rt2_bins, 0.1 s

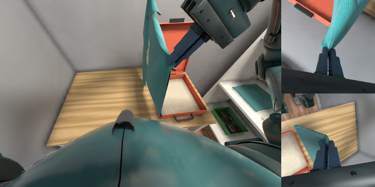R 289 -115 402, 0 53 -85, 0 85 53, 5. L 612 -108 485, 65 -32 -69, 1 91 -42, 4. Base. Camera 103 -10 533, 60 -8 -80, -13 -99 0

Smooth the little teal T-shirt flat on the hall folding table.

0 128 128 128 128 128 128 241 128 128 128 128 128 128 241 128 128 128
